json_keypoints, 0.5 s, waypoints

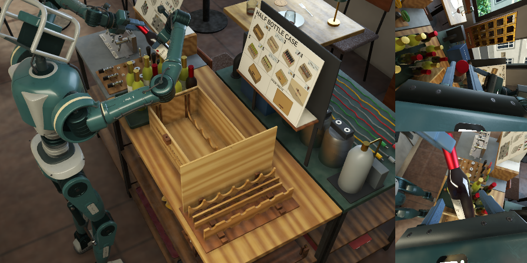R 537 2 447, -7 64 -76, 93 32 19, 82. L 491 101 479, 88 -15 -45, 30 -55 78, 26. Base. Camera -251 -1348 1483, 41 57 -72, 81 -59 0
{"right": {"points": [544.7, -75.0, 538.4, 489.3, -14.3, 437.1, 584.3, 18.5, 456.5]}, "left": {"points": [385.4, 119.3, 533.0, 498.1, 88.2, 497.4, 484.3, 113.9, 461.4]}, "base": [0.0, 0.0, 0.000]}

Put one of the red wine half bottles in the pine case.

{"right": {"points": [540.7, -51.1, 507.6, 500.3, 16.5, 411.0, 563.0, 38.1, 423.4]}, "left": {"points": [384.0, 120.3, 533.2, 495.6, 91.5, 495.5, 485.4, 110.7, 467.3]}, "base": [0.0, -0.1, 0.000]}
